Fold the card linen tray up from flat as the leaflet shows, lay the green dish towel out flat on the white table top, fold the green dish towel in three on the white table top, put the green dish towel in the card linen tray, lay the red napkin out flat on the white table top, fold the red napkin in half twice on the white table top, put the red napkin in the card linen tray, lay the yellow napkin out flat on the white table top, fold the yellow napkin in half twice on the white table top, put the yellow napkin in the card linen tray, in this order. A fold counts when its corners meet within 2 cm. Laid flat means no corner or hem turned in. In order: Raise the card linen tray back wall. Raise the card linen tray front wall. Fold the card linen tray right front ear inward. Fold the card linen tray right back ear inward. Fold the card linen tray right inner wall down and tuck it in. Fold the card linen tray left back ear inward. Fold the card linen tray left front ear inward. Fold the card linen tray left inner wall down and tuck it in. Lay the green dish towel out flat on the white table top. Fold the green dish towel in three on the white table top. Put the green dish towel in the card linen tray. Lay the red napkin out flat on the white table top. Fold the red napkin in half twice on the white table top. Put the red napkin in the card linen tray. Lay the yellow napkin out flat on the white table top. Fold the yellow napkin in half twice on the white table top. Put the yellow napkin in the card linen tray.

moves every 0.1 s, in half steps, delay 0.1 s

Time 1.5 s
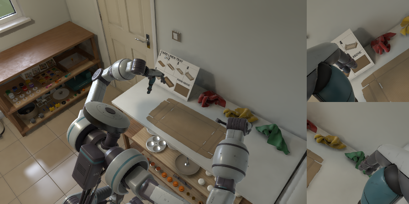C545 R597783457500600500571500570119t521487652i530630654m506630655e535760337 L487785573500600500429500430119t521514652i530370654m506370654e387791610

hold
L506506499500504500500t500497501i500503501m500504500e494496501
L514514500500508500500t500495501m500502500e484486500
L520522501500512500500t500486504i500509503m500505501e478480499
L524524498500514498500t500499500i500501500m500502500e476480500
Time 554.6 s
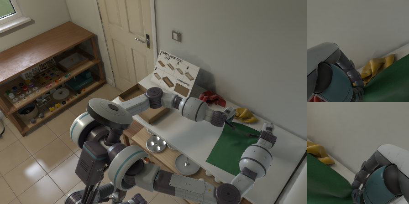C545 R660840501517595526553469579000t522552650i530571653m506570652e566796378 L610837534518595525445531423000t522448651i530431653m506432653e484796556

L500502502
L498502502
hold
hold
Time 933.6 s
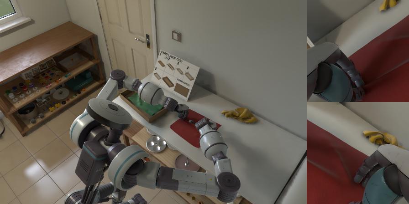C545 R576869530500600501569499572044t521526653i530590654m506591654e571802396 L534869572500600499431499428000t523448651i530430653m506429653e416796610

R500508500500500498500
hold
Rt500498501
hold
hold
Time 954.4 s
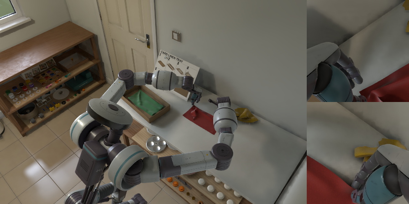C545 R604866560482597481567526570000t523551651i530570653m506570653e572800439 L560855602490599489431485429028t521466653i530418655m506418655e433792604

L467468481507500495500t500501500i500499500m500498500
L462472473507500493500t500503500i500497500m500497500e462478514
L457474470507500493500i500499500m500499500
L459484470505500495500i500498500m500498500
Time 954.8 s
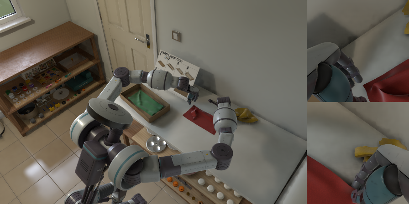C545 R604866560482596481567526570000t523551651i530570653m506570653e572800439 L553849598495600495431492428032t521468653i530416655m506415655e425788607

L462498473504500497500t500502500
L468502477504500497500
L470500476504500497500i500499500m500499500e477494508
L472500476504500497500i500499500e479494507
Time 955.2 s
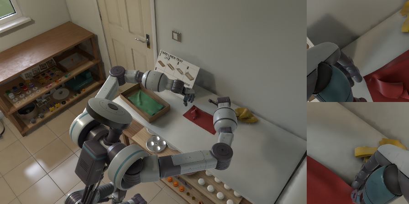C545 R604867560482596481567526570000t523551651i530570653m506570653e572800439 L546848592498600498431498428036t521470653i530414655m506414655e418787609

L477498481502500498500e484496504
L486502488
L497500496500500500500
hold
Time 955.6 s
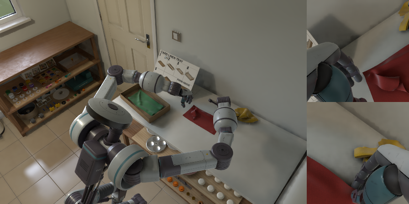C545 R604866560482597481567526570000t523551651i530570653m506570653e572799439 L542847589500600500431500428037t521470653i530413655m506413655e414786610

hold
hold
hold
L501504494
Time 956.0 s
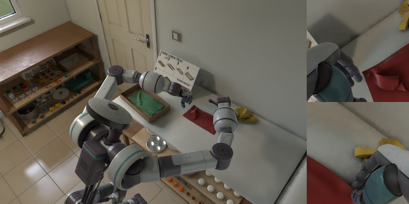C545 R604867560482597481567526570000t523551651i530570653m506570653e572800439 L542848589500600500431500428037t521470653i530413655m506413655e414786610

L502508488502500498500t500501500
L505514483504500497500
L507516481505500495500i500499500m500499500
L509518476
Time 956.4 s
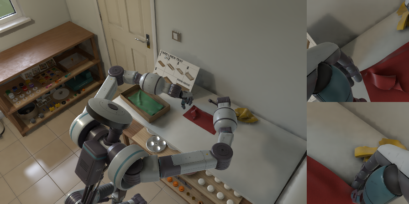C545 R604866560482597481567526570000t523551651i530570653m506570653e572800439 L543850587501600501431502428037t521471653i530413655m506413655e415787610

L509518476503500495500
L509518478505500495500
L507518479t501501500e516504496
L505514481504500497500
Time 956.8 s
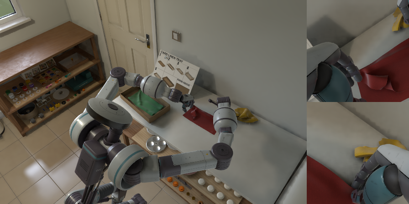C545 R604866560482597481567526570000t523551651i530570653m506570653e572800439 L545854582504600505431506428038t521471653i530412655m506412655e418789609

L506512485
L503506491502500498500
hold
L500500500
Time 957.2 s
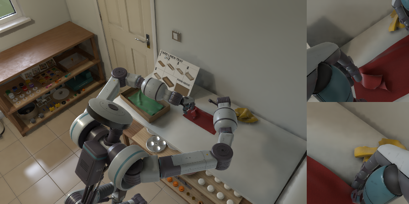C545 R604866560482597481567526570000t523551651i530570653m506570653e572800439 L545855580506600506431508428039t522472653i530412655m506412655e420790609

hold
L502502500t500499500
L506504497
L509508495i500502500m500502500
L513512494502500500500t500499500m500501500
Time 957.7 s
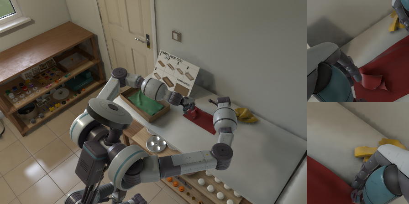C545 R604866560482597481567526570000t523551651i530570653m506570653e572800439 L546856579506600506431508428039t522471653i530412655m506412655e421790609

L516516496t500494499i500505499m500503499
L516518496502500498500t500498500i500502500m500502500
L516520496i500502500
L512522496t500495499i500505499m500503499
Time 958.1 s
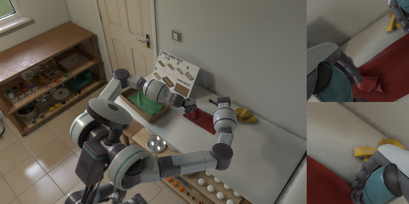C545 R604866560482597481567526570000t523551651i530570653m506570653e572800439 L549859578506600507431509428032t522468652i530416654m506415654e424792607

L510524497t500499501i500501500m500501500e512508496
L508524497t500499500i500501500m500501500e510506497
L506520497t499503501i500498501
L504518499t500501500
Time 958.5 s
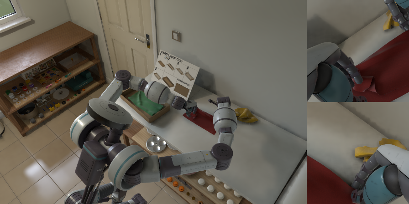C545 R604867560482597481567526570000t523551651i530570653m506570653e572800439 L551864578507600507431510428029t522466653i530418654m506416654e426795607

L502518500i500499500
hold
hold
hold
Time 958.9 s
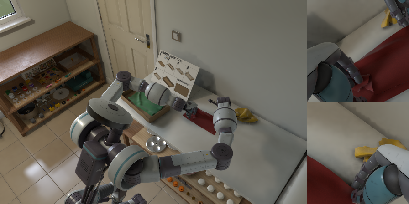C545 R604866560482597481567526570000t523551651i530570653m506570653e572800439 L552867577507600507431510428030t522467653i530417655m506417654e427797606

L500500500
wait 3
L502502502497500505500t500499500i500501500m500501500
L503504504493500507500t500497500i500502500
L503504504493500507500t500499500i500501500
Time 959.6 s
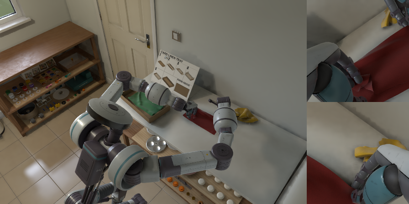C545 R604866560482597481567526570000t523551651i530570653m506570653e572800439 L552867577506600506431509428030t522467653i530417654m506417654e427797606

L503504504495500505500t500497500i500504500m500504500
Lt500496500i500504500m500505500
L503502504i500504500
Lt500496500i500504500m500504500
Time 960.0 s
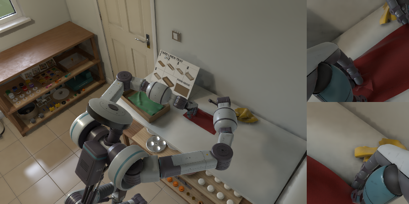C545 R604866560482597481567526570000t523551651i530570653m506570653e572800439 L552868578502600502431503428023t522464653i530421654m506421654e428797606

L503500504t499497500i500504500m500505500
L503500504t499497500i500504500
Lt500496500i500504500m500505500
L502502502t500496500i500504500
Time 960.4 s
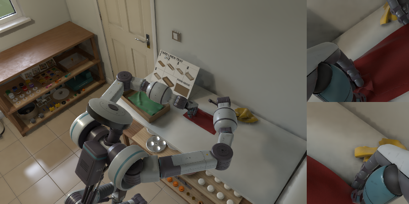C545 R604866560482597481567526570000t523551651i530570653m506570653e572800439 L553868579502600503431503428013t521460653i530426655m506426654e428797606

Lt500496500i500504500m500504500
L502502502t500496500i500505500m500505500
L503500504t500496500i500505500m500505500
Lt500496500i500505500m500505500
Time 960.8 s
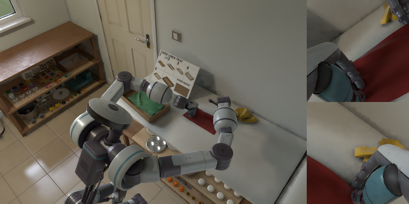C545 R604866560482597481567526570000t523551651i530570653m506570653e572800439 L553868579502600503431503428004t521455653i530431655m506431654e428797606

Lt500496500i500506500m500505500
Lt500496500i500506499m500505500
Lt500495500m500504500
Lt500494500
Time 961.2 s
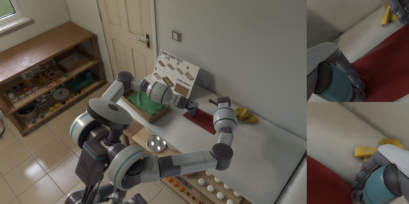C545 R604866560482597481567526570000t523551651i530570653m506570653e572800439 L553868579502600503431503428000t521452654i530435655m506437655e428797606

Lt500492499
Lt501491497i500506498m500502499
Lt502486495i499509497m500505498
Lt502482493i499513495m501507497
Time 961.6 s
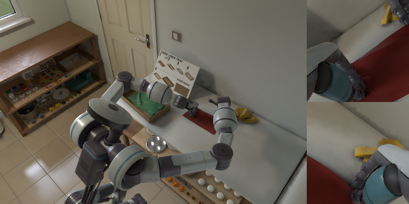C545 R604866560482597481567526570000t523551651i530570653m506570653e572800439 L553868579502600503431503428000t521449654i530438655m506439655e428797606

L494494501500504500500m501506497
L490488502502508498500e483488507
L486484502502512498500e473486510
L484486502502514498500e472488512
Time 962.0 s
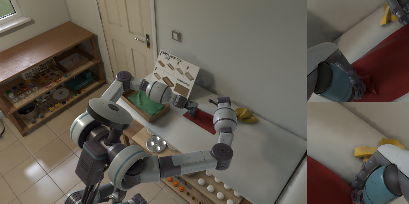C545 R604867560482597481567526570000t523551651i530570653m506570653e572800439 L552867580503600503429504430000t521448653i530440654m506440654e427796606

L482488503502516498500
L483490505502516498500
L486488504502516498500
L484494502502516498500t501501500i499496500m500495500
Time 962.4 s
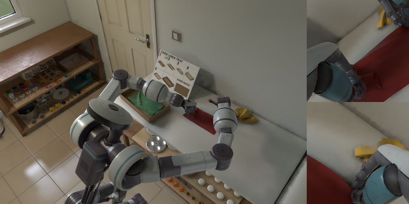C545 R604866560482597481567526570000t523551651i530570653m506570653e572801439 L549864580505600504422507438000t521448653i530440654m506440654e421794609

L488496502500514498500
L492498503500510498500
L496500501500506498500t501493498i500504499m500501499
Lt502488496i500508497m500504498
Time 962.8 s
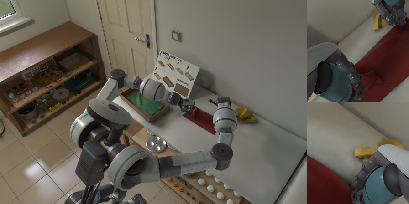C545 R604866560482597481567526570000t523551651i530570653m506570653e572801439 L547863581507600505416508446000t521449653i530436654m506436654e415794611

Lt502489496i500507497
Lt501493498i500505498m500502499
Lt502492497i499505498
Lt502490497i499507498m500502499
L500502502t502492497i499506498
hold
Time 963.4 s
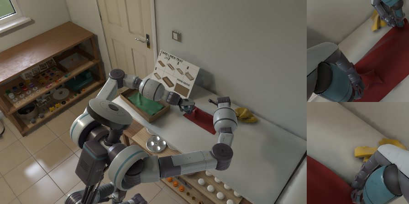C545 R604866560482597481567526570000t523551651i530570653m506570653e572801439 L547863581507600504416509447000t520446653i530436655m506437654e415795611

Lt502495498i500504498m501501499
Lt502492498i500505498m501502499
Lt502489497i500507497m500503499
Lt502487496i499508497
Lt502492497i499505498m500502499
Lt502496499i500504499m501501500
hold
Lt502494498i500505498m500502499
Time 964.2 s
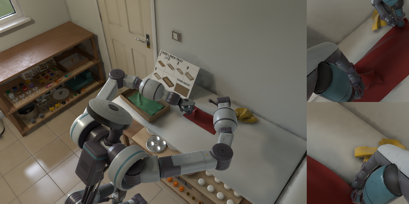C545 R604866560482597481567526570000t523551651i530570653m506570653e572801439 L547863581507600504416509447000t520447653i530436655m506436654e415795611

Lt501496499i500503499m500501500
Lm500501499
Lt501495498
Lt501497499i499503499
Lt501496498
Lt501494498i499505498m500502499
hold
Lt502491497i500506497
Li500506498m500502499
Li500506498
Lt502490497i499507498m500503499
Lt502492497i499506497m500502499
Lt502493498i499505498
Lt502495498i500504498m500501499
Lt502491497i500506498m500502499
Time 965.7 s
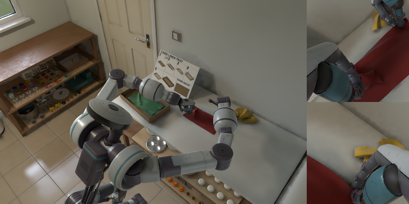C545 R604866560482597481567526570000t523551651i530570653m506570653e572801439 L547863581507600504416509447000t520446652i530437654m505437654e415795611

hold
Lt502489497i500507497m501503499
Lt502491497m501502499
Lt502493498i499505498
Li499505498m500502499
Lt502492497i499506498
hold
Lt502493498i500506498
L500498502498500502500t502494498i500505498
L502496502497502505500t502493498
L504494501495502507500t502495498i499503498m500501499
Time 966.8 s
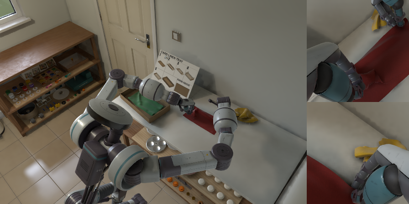C545 R604866560482597481567526570000t523551651i530570653m506570653e572801439 L547863581507600504416508447000t520446653i530436654m506437654e415795611

L504496499495502509500t501498499i499502499m501500500
L504496499496500511500t501505500i500496500m500496500
L506496497494500511500t501504501i500497501m500498501e519484493
L508498497494502511500t501506501i500496501m500495501e519484493
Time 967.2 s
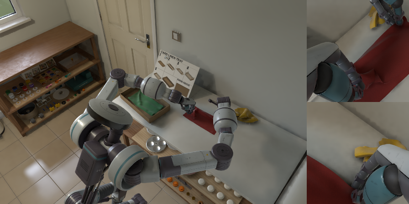C545 R604866560482597481567526570000t523551651i530570653m506570653e572801439 L547863581501600501415501448000t520447652i530435654m506436654e417793610

L510500498494502511500t501503500i500499500m500498500
L512506496492500511500t500505500i500496500m500495500
L513508494492500511500t500501500i500499500m500499500
L511512492494500511500t500503500i500497500m500497500
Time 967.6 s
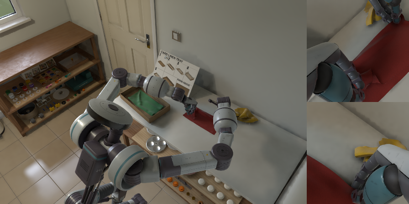C545 R604866560482597481567526570000t523551651i530570653m506570653e572800439 L549863580493600495415492448001t521453653i530432655m506431654e421791608

L509514493495500509500t500506500i500495500m500495500
L506516497497500507500t500508500i500492500m500492500
L502520500497500505500
L500516500
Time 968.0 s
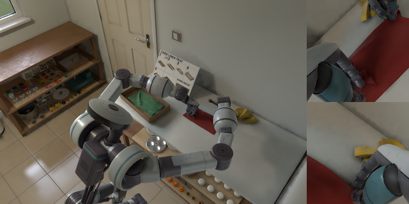C545 R604866560482597481567526570000t523551651i530570653m506570653e572800439 L550866578486599492416484449013t521459653i530426655m506426654e426792607

hold
Li500499500
hold
Li500499500
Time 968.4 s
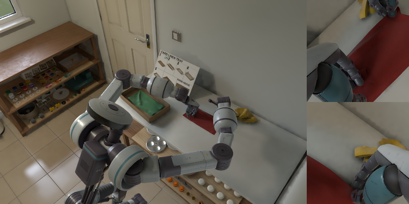C545 R604866560482597481567526570000t523551651i530570653m506570653e572800439 L550867578485598491416483449019t521462653i530422655m506422654e426793607

hold
Li500499500
hold
L500502500
Li500499500
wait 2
L498502500
L496502501500504502500
L492502503500508502500
L491500505500510500500i500499501
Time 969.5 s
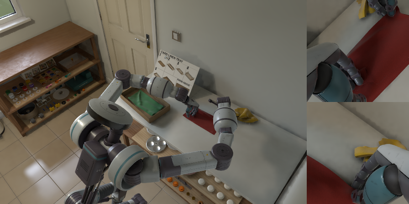C545 R604866560482597481567526570000t523551651i530570653m506570653e572800439 L550867579485598491415482451020t521462653i530422654m506422655e426794607

L489500506500512500500
L489502506500512500500
L487502508498512500500
L487500508498514500500
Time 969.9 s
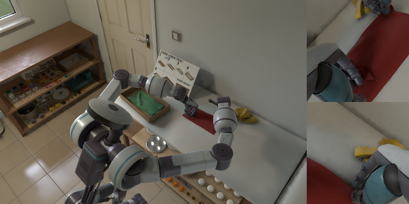C545 R604866560482597481567526570000t523551651i530570653m506570653e572800439 L547867580484598493411483458020t521462653i530421655m506422655e423794608

L487500508500516500500
L487500506500514500500i500501499
L487500506500514500500
L488500504500512500500
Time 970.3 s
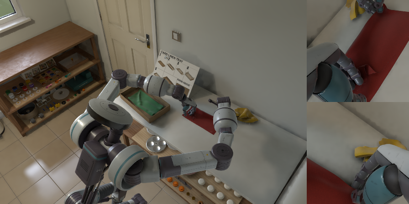C545 R604866560482597481567526570000t523551651i530570653m506570653e572800439 L545867581484598494407483467020t521462653i530422655m506422655e419795609

L490502503500510500500
L492502503498510502500
L492502503498508502500
L496500503500504500500
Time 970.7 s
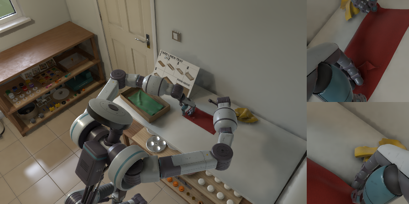C545 R604866560482597481567526570000t523551651i530570653m506570653e572800439 L543867582483598495405482475020t521462653i530422654m506422655e417795610

hold
hold
L500500500500502500500i500500501
L496500503500504500500
L494502503500506500500
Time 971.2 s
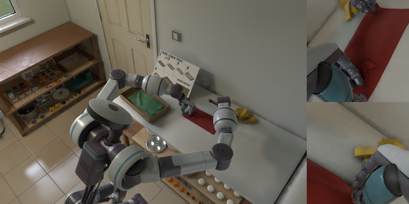C545 R604866560482597481567526570000t523551651i530570653m506570653e572800439 L542867582483598496404482476020t521462653i530422654m506422655e416796610

L492502503500506500500
L491502505500508500500
L489502508500510500500
L489500508500510500500
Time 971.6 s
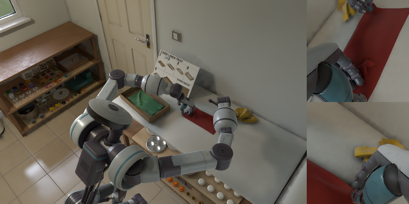C545 R604866560482597481567526570000t523551651i530570653m506570653e572800439 L541867583483598497403483481020t521462653i530422655m506422655e414796611

L489500508500510502500
L489500506500512502500i500500499
L489500506500512500500
L489500506498510500500
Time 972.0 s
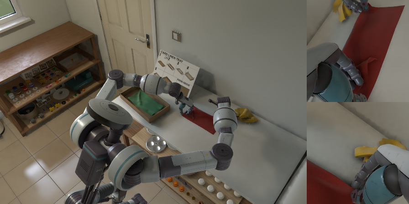C545 R604866560482597481567526570000t523551651i530570653m506570653e572800439 L539867585482598498402482488019t521462653i530422655m506422655e412796612

L489500508498508500500
L491502507500508500500
L491502505500508500500
L492502503500506500500
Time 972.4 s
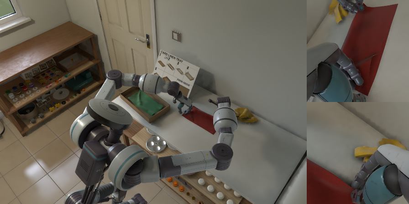C545 R604866560482597481567526570000t523551651i530570653m506570653e572800439 L536867586482598499402482495019t521462653i530422654m506422655e409797612

L496502503500504500500
hold
Li500500501
hold
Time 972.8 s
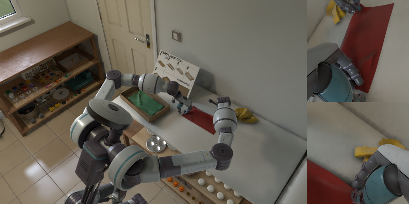C545 R604866560482597481567526570000t523551651i530570653m506570653e572800439 L536867586483598500402483498019t521462653i530422654m506422655e408798613

L500500500
L500496500502500502500
L498494498504500501500i500499500
L493494497508502501500
L486498498508502499500
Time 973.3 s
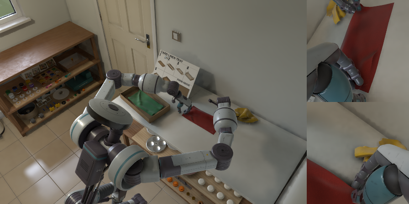C545 R604867560482597481567526570000t523551651i530570653m506570653e572800439 L535867586482598502402482498020t521462653i530422655m506422655e409797612

L482498499506502499500
L480500499504500501500
L482502501
L486504500502500500500
